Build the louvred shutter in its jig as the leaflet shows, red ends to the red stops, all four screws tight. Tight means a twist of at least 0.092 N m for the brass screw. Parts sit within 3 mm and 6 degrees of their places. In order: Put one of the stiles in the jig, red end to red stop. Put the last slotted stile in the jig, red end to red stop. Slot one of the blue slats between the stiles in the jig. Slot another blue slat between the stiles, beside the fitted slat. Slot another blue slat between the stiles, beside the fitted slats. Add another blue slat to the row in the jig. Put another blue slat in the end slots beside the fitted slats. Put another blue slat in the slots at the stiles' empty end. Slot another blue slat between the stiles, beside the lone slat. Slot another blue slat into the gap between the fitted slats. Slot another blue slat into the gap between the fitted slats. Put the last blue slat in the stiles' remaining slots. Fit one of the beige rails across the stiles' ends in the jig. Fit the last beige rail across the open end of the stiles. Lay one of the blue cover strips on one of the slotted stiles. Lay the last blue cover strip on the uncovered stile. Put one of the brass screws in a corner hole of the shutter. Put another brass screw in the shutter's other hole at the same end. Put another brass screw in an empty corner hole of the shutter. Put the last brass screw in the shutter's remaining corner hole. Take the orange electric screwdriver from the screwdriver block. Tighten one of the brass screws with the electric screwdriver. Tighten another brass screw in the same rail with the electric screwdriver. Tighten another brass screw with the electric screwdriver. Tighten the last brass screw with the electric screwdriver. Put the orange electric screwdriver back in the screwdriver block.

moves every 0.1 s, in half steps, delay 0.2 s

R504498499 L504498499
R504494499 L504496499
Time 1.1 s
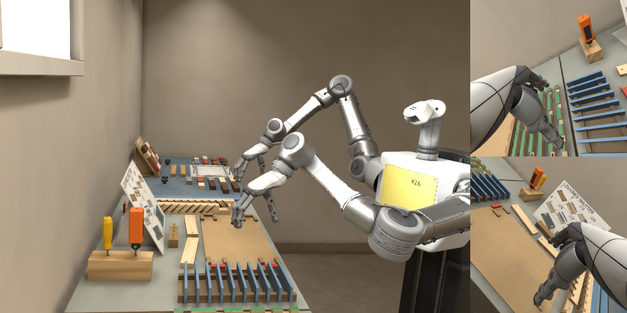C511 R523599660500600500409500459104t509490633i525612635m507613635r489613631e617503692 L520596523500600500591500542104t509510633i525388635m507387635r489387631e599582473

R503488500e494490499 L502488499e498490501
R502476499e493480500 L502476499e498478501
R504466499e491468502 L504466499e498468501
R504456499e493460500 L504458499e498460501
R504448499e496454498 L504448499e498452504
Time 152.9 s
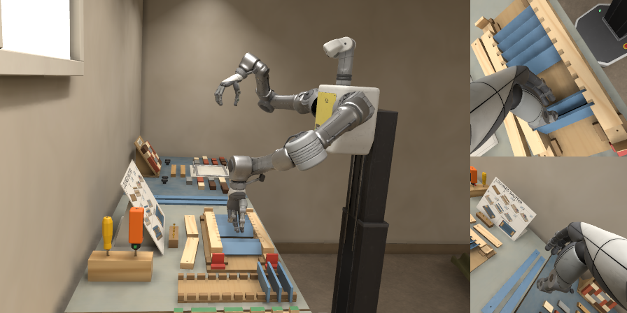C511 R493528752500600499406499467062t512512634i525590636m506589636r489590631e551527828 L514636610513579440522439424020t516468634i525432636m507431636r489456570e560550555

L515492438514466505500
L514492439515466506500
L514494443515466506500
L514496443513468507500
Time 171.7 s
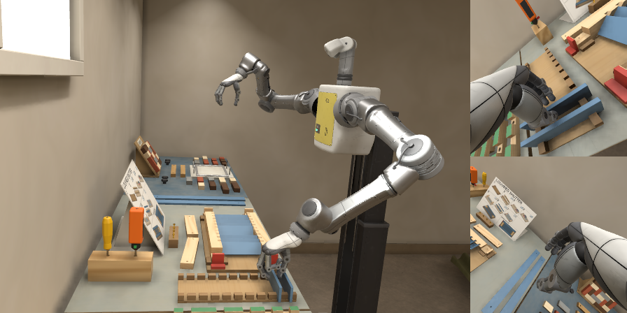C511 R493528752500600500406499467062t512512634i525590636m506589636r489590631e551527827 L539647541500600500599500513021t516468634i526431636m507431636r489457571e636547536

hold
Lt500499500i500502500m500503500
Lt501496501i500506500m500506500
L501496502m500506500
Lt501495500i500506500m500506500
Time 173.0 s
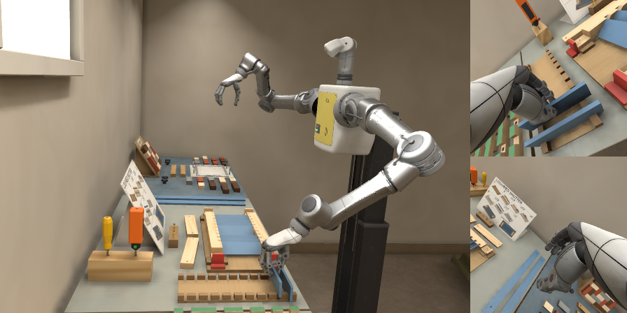C511 R493528752500600500406500467062t512512634i525590636m506589636r489590631e551527827 L539641542500600500599500513004t517460634i525440635m507441635r489457568e636541535

L488444537500516493500t501487496r500500497
L485458549499522488500t501487496r500500497
L482474562499526486500t501487496r500499497
L477484571499530483500t500487496r500499497
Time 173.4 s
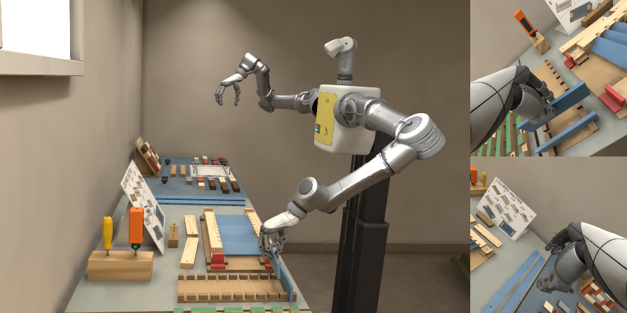C511 R493528752500600500406499467062t512512634i525590636m506589636r489590631e551527827 L537630549505600499600495502004t517460634i525440636m506441635r489457565e630529532

L474490578498534481500t500487496
L474490581498534481500t500487496r500499498
L474492581497534482500t500487496
L474492581497534482500t500488496r500498499
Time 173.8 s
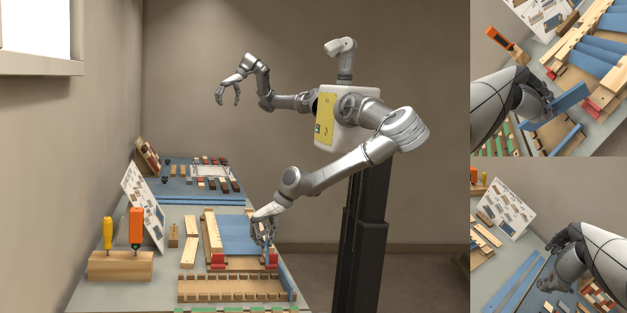C511 R493528752500600500406499467062t512512634i525590636m506589636r489590631e551527827 L532628563517598495596482481004t517460634i525440636m506441635r489455561e617528531

L474492581495534484500t500488495i499507497
L475492582493534485500t500488496
L476492584493534485500t500487496m500505498
L476492584491534485500t500487496
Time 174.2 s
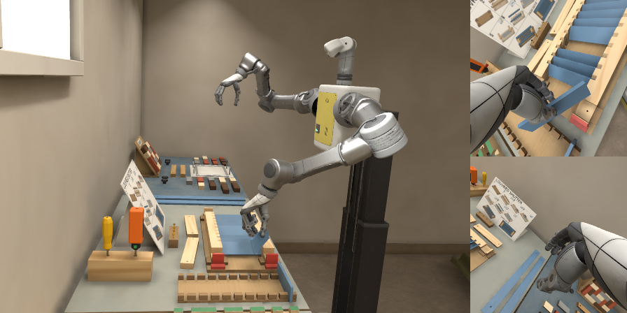C511 R493528752500600500406499467062t512512634i525590636m506589636r489590631e551527827 L527627577525596487588472462004t517461634i525441635m506441635r489454560e607532532

L474494581489534486500t500487496
L474496578489532486500t500487496
L477498581489532486500t499487496e405530540
L479496584489534486500t499487496e403526547
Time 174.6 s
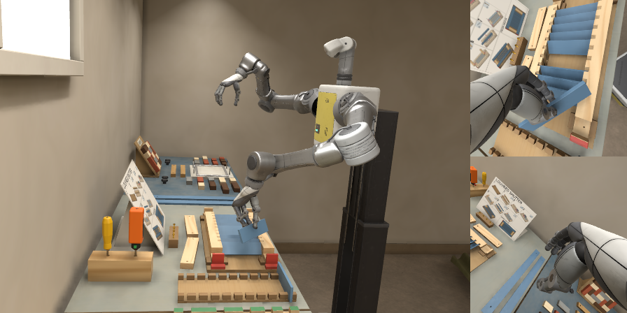C511 R493528752500600500406500467062t512512634i525590636m506589636r489590631e551527827 L522626593530592474573460444004t517461634i526441635m507441635r489453560e590540537

L482498585490534487500t499487496e405526553
L483502586489532489500t499487496
L484504583486532488500t499487496
L479504581486534488500t499487496
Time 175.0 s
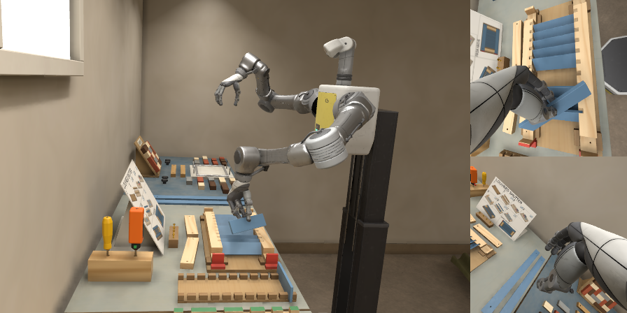C511 R493528752500600500406500467062t512512634i525590636m506589636r489590631e551527827 L517626611531585458551448432004t517460634i526441635m507441635r489453560e567547549

L478504580487534490500t499487495
L480506579487534490500t499487495
L485506575485532491500t499487496
L487508568487530493500t499488496
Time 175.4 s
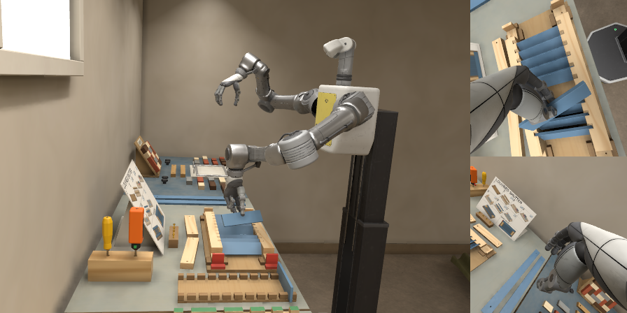C511 R493528752500600500406500467062t512512634i525590636m506589636r489590631e551527827 L513627625527579444533438428004t517460634i526441635m507441635r489453560e553550561

L489514554490526493500t499487496
L492520539494520495500t499487496
L496522521495514496500t499487496i499506498
L498520507497508500500t499487495
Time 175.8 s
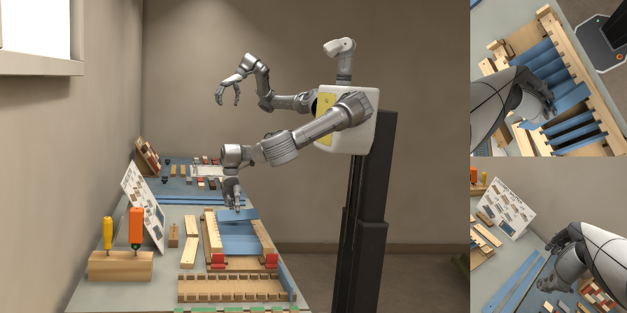C511 R493528752500600499406499467062t512512634i525590636m506589636r489590631e551527827 L509629638519572433514430430004t517460634i526441635m507441635r489453560e540553577

L500516497500504500500t499487495
L502510493t498488496
L502504493t498488496
Lt498488496
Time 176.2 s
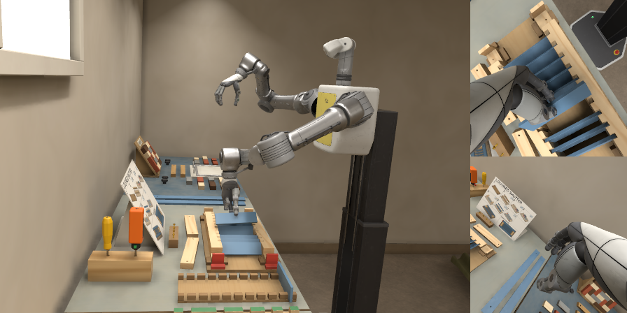C511 R493528752500600499406499467062t512512634i525590636m506589636r489590631e551527827 L508633639516570431509429430004t517460634i526441635m507441635r489453560e538556582

Lt498487496
Lt498487496
Lt498487496
Lt498488496
L505500496t498488496
Lt498488496
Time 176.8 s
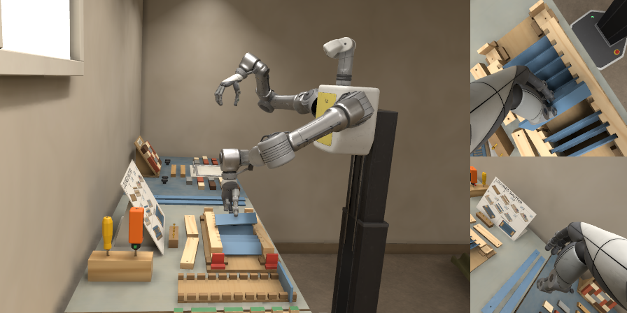C511 R493528752500600499406499467062t512512634i525590636m506589636r489590631e551527828 L508634639516570431509429430004t517460634i526441635m507441635r489453560e539556582

L505498496t498487496
L503498498t498487496
Lt498488496
Lt498488496
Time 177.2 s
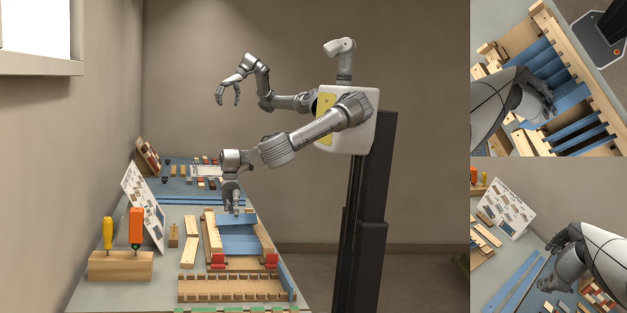C511 R493528752500600499406499467062t512512634i525590636m506589636r489590631e551527827 L509634639516570431509429430004t517460634i526441635m507441635r489453560e539556581

L502498496t498488496
L502500493503500500500t498488496
L504502489506502501500t498488496
L507504487510502503500t498488496
L506506485510502503500t498488496
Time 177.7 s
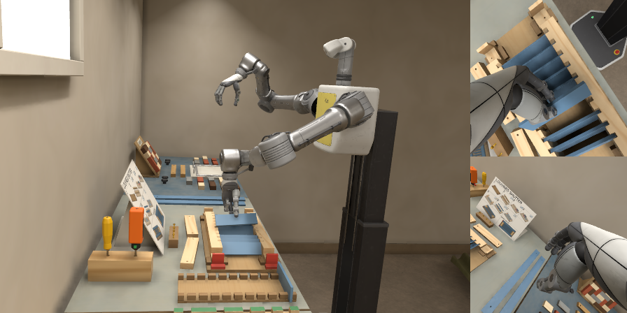C511 R493528752500600499406499467062t512512634i525590636m506589636r489590631e551527827 L509634638516571432509430429004t517460634i526441635m507441635r489453560e539556581

L505508486t498488496
L503510488503500500500t498488496
L504512489t498488496
L504510489500502503500t498488496
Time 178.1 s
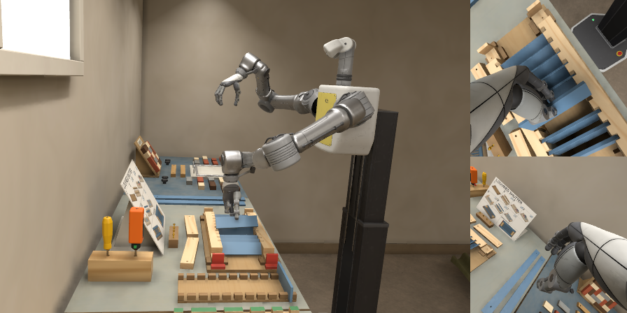C511 R493528752500600499406499467062t512512634i525590636m506589636r489590631e551527828 L509636635514575435509434426004t517460634i526441635m507441635r489453560e542556576

L507508490499506506500t498488496
L509508488499506506500t497488496
L509510488499506506500t497488496
L507512490t497488496
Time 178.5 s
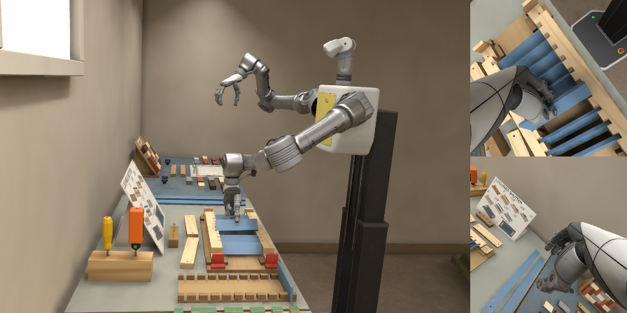C511 R493528752500600499406499467062t512512634i525590636m506589636r489590631e551527828 L510638634511575435509434426004t517460634i526441635m507441636r489453560e544557575

L504510489t497488496
L504506492501502502500t497488496
Lt497487495
Lt497487495
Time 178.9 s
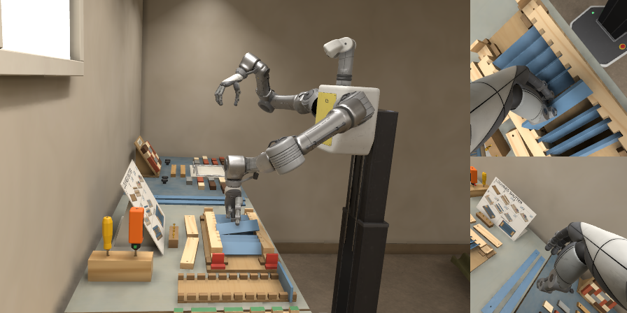C511 R493528752500600499406499467062t512512634i525590636m506589636r489590631e551527828 L510640632508575434508434426004t517461634i526441635m507441636r489453560e545558574

Lt497487495
Lt497487496
L503500498500498500500t497487496
L502498499503496500500t497487496
L500498500505496504500t497487496
L498498501508498507500t497487496
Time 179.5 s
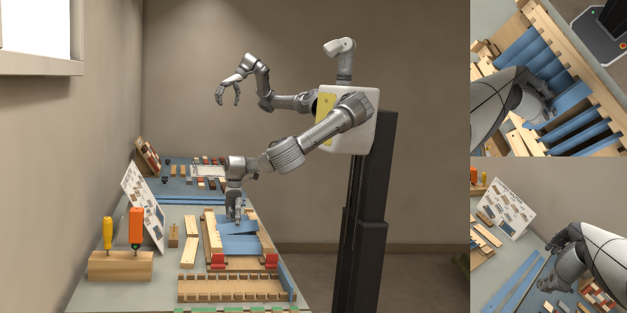C511 R493528752500600499406499467062t512512634i525590636m506589636r489590631e551527827 L510640632508575434509434425004t517461634i526442635m507441636r489453560e546558573

L502498499506502511500t497487496
L506500498503510513500t497487496
L510502497501514514500t497487496m500506497
L510502497499514511500t497487496
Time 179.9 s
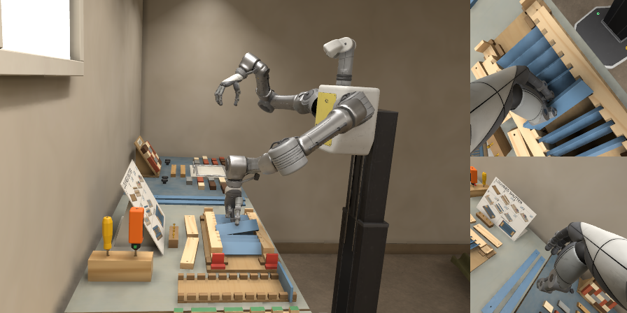C511 R493528752500600499406499467062t512512634i525590636m506589636r489590631e551527827 L510640632506578437512437423004t517461634i526442635m507441636r489453560e547559571

L509502498499508508500t497487496
Lt497487496
Lt497487495
Lt497487495i499504498
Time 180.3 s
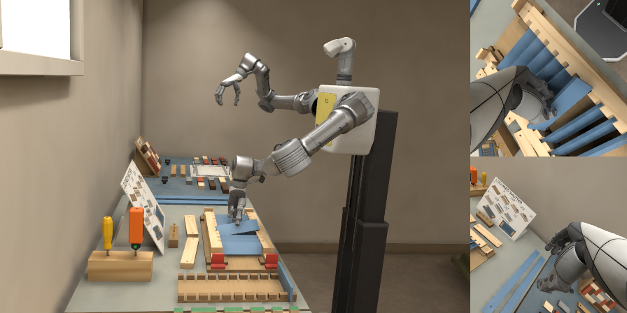C511 R493528752500600499406499467062t512512634i525590636m506589636r489590631e551527828 L510640632494577437511438422004t517461634i526442635m508441636r489453560e550559569

Lt497487496
L503498500t497487496
L502492503t497487496i499504499
L503486510t497487496
L502480516t497487496e486490511
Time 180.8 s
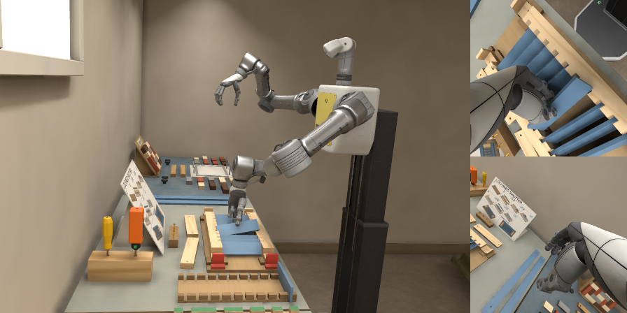C511 R493528752500600499406499467062t512512634i525590636m506589636r489590631e551527827 L510640632494577437511438422004t517461634i526441635m508441636r489453560e550559569

L500478520500502500500t497487496e483488513
L499474521501502502500t497488496i498506498e484488512
L499476516502504506500t497488496
L502482509504506512500t497488496
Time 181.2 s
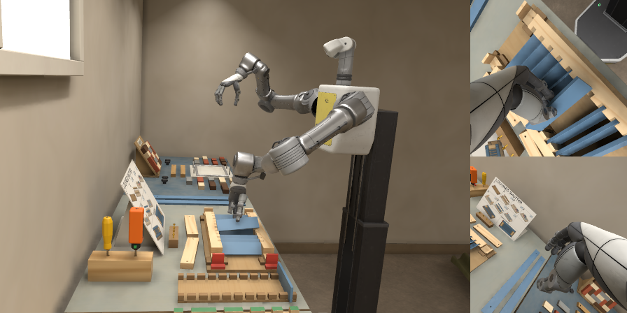C511 R493528752500600499406499467062t512512634i525590636m506589636r489590631e551527828 L510636636493578437510438422004t517461634i526441635m508441636r489453560e547557571

L506492501505508514500t497488496
L506498495505508514500t497488496
L505498494505506509500t497488496
L503500498t497488496
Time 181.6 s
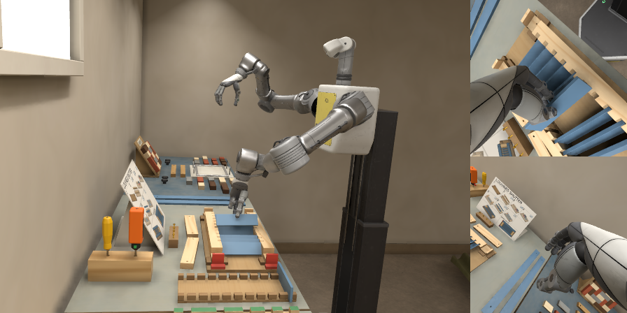C511 R493528752500600499406499467062t512512634i525590636m506589636r489590631e551527828 L510634638485579440511441420004t517461634i525441635m508441635r489453560e548557570

L502498499500502500500t497488496
Lt496488496
L502498499t496488496
L502502499499498498500t496488496
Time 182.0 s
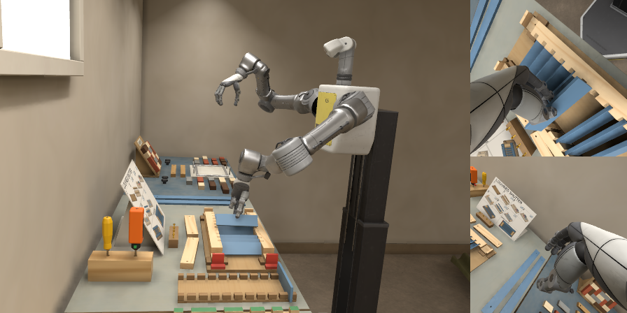C511 R493528752500600499406499467062t512512634i525590636m506589636r489590631e551527828 L510634637481579441511442419004t517461634i525441635m508441635r489453560e550557568

L502506496495498494500t496488496
L498508494493498490500t496488496
L497510492491496489500t496488496i499505498m499506497
L497512492493498490500t496488496
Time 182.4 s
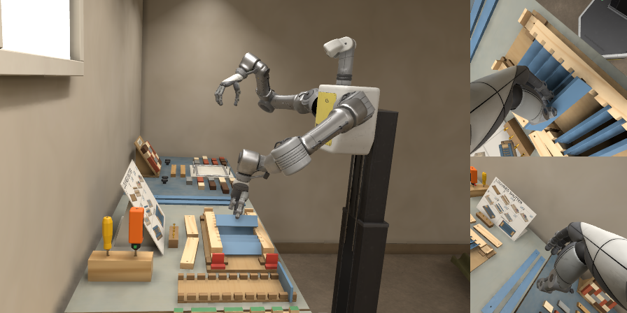C511 R493528752500600499406499467062t512512634i525590636m506589636r489590631e551527828 L510635637485578439509440421004t517461634i525441635m508441635r489453560e548557570

L498512491t496488496
L501512489500502500500t496488496
L505512486501502504500t496488496
L509512485499504506500t496488496
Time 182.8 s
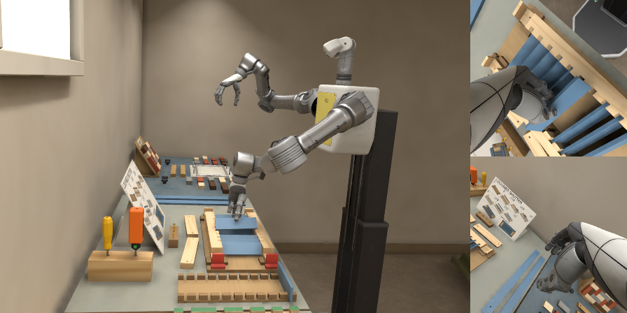C511 R493528752500600499406499467062t512512634i525590636m506589636r489590631e551527828 L509638635489576436507437423004t517461634i525441635m507441635r489453560e547558572

L510512487499506506500t496488496
L509512488499506506500t496488496
L506510488501504504500t496488496
L504506492t496488496
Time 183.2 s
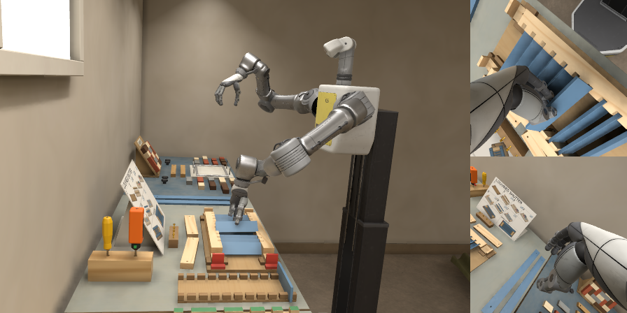C511 R493528752500600499406499467062t512512634i525590636m506589636r489590631e551527828 L510640633484575436507437423004t517461634i525441635m507441635r489453560e549559570

Lt496487496
Lt496487496
Lt496487496
Lt496487495
L502500499t498494498i500502499m500503498
Lt500501500i500501500m500501500
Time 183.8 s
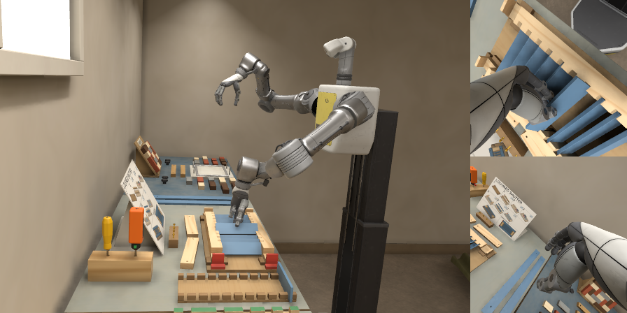C511 R493528752500600499406499467062t512512634i525590636m506589636r489590631e551527828 L510641632483575437507437423004t517461634i525441635m507441635r489453560e550559569

L500502497i500499500m500499500
hold
L503496500t500500499i500498500m500499500
L505490504i500498500m500498500
L507482510t499504500i500495500m500495500
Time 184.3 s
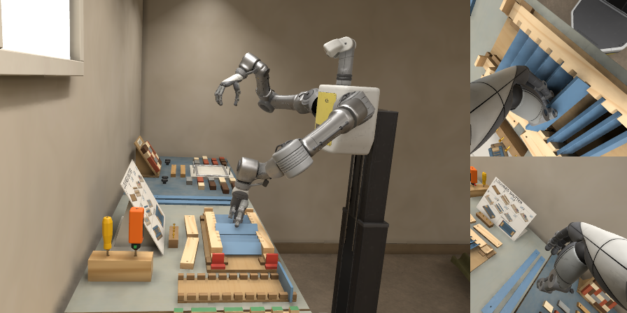C511 R493528752500600499406499467062t512512634i525590636m506589636r489590631e551527828 L510642632483575437507437423007t516463635i525440635m507440635r489453560e551559569

L509474515500498500500t499506500i500493500m500492500r500502505
L512466516502494499500t499504500r500503507
L515464506506488498500t500501500r500503507
L519470485509482495500r500501505
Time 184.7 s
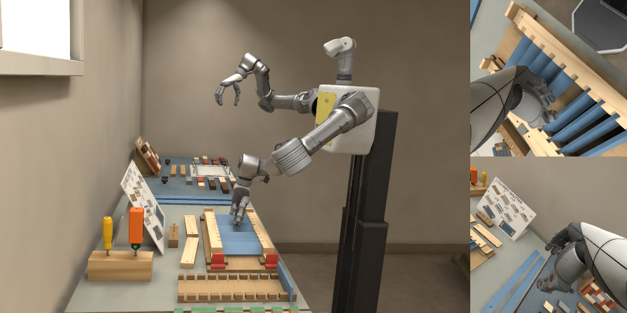C511 R493528752500600499406499467062t512512634i525590636m506589636r489590631e551527828 L512637635484576437508437423019t516468634i525433635m507432636r489456565e549558569

L520478464511476494500i500499500r500500504
L520486447512472493500
L521490436515470493500
L525494430517468492500
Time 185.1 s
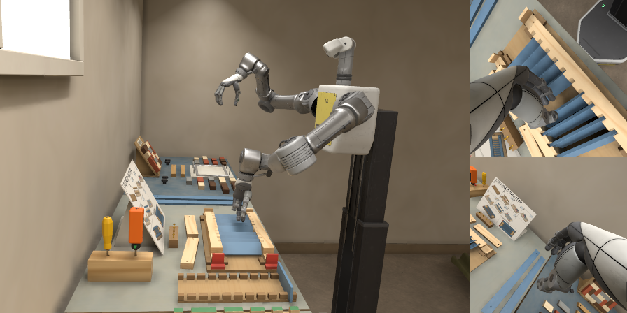C511 R493528752500600499406499467062t512512634i525590636m506589636r489590631e551527828 L516632629496581441518443420020t516468634i525431635m507431636r489457571e555555562

L525494430517466492500
L525496430515466493500
L522496430515466496500
L523496429513466497500
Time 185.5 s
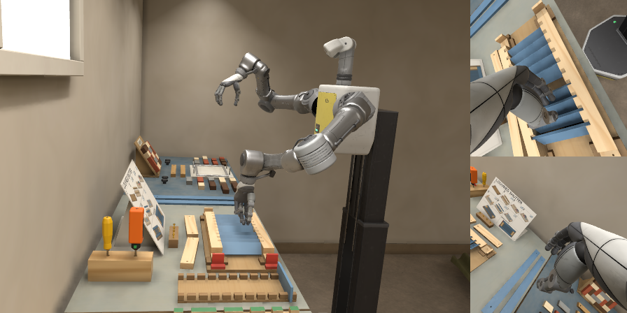C511 R493528752500600499406499467062t512512634i525590636m506589636r489590631e551527828 L521631616513587452534451420020t516468634i525431635m507431636r489457571e568550550

L523498429514466499500e564466458
L525498430512468503500e568464460
L526498429510468507500
L527498431510466510500
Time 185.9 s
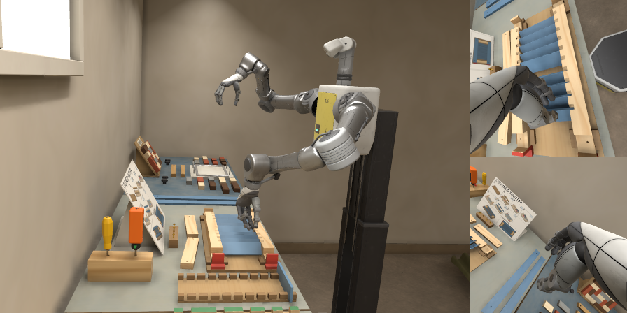C511 R493528752500600499406499467062t512512634i525590636m506589636r489590631e551527828 L525631604523590464550457425020t516468634i525431635m507431636r489457571e578545543

L526502429510466510500
L525502430510466510500
L525504430509466511500
L525502430509464511500
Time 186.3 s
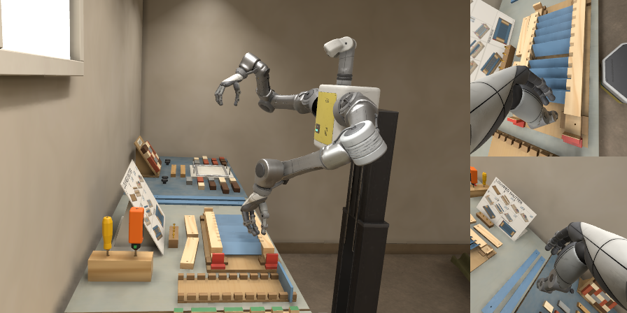C511 R493528752500600499406499467062t512512634i525590636m506589636r489590631e551527828 L530631590524594476569466436020t516468634i525431635m507431636r489457571e594539536

L525500430509466511500
L526500432506466511500
L529504432504466512500
L530504434504466512500
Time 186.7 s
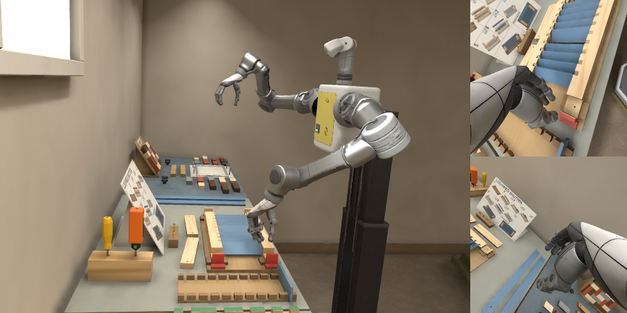C511 R493528752500600499406499467062t512512634i525590636m506589636r489590631e551527827 L535632575521597489587476456020t516468634i525431635m507431636r489457571e611531532

L530506434504466515500
L527506434501466514500
L530508434501466514500
L528508435501466514500
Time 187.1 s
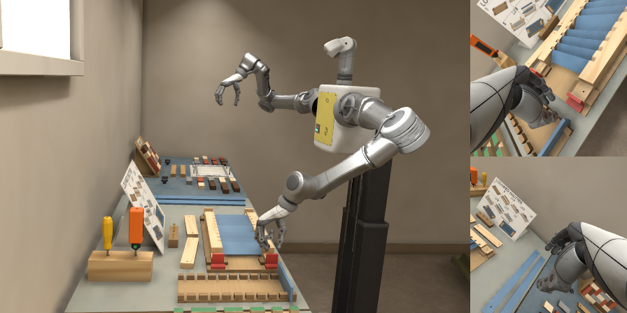C511 R493528752500600499406499467062t512512634i525590636m506589636r489590631e551527827 L540633563515599495596484475020t516468634i525431635m507431636r489457571e621528532

L530508437503466513500
L526510442503468513500
L522516450501472512500
L518522461499478508500
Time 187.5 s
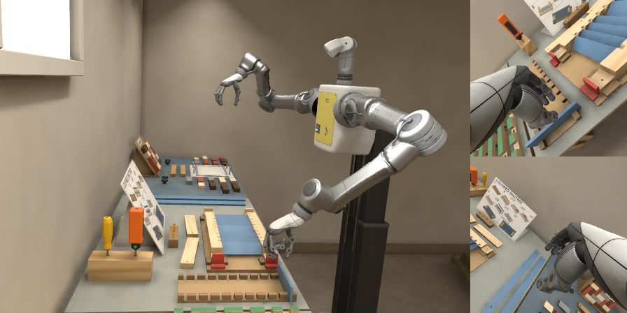C511 R493528752500600499406499467062t512512634i525590636m506589636r489590631e551527827 L545635549505600500600495501020t516468634i525431635m507431636r489457571e636530533

L514524472499486506500
L507522482498492504500
L504518492
L502512499
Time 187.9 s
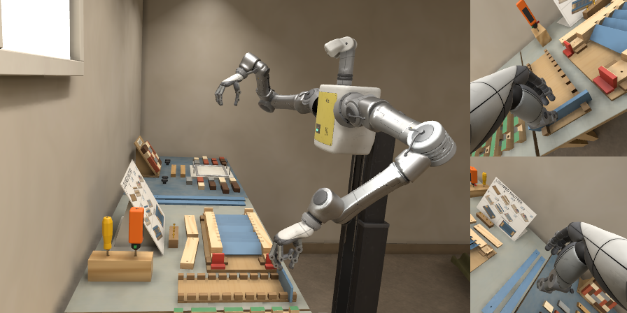C511 R493528752500600499406499467062t512512634i525590636m506589636r489590631e551527827 L548639543501600501599499512020t516468634i525431635m507431636r489457571e642536535

hold
hold
hold
hold
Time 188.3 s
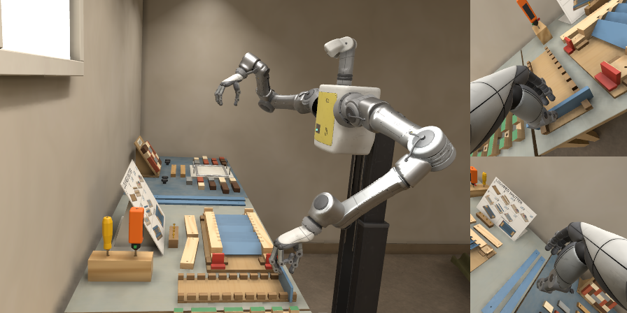C511 R493528752500600500406499467062t512512634i525590636m506589636r489590631e551527827 L548642542501600500599499513020t516468634i525431635m507431636r489457571e643540536

hold
L501498504
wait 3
L504502502
L506508501501500502500
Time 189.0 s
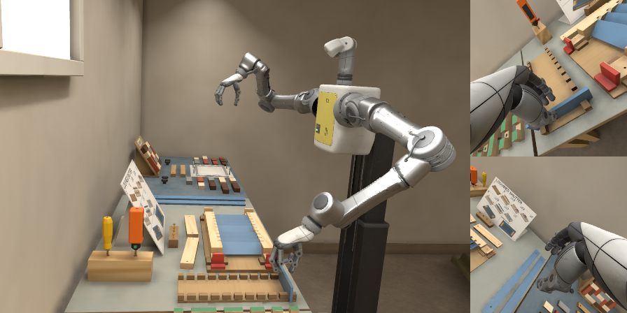C511 R493528752500600500406499467062t512512634i525590636m506589636r489590631e551527827 L548642542501600500599499513020t516468634i525431635m507431636r489457571e643540536

L505516504
L505522504
L502520503
L501512502
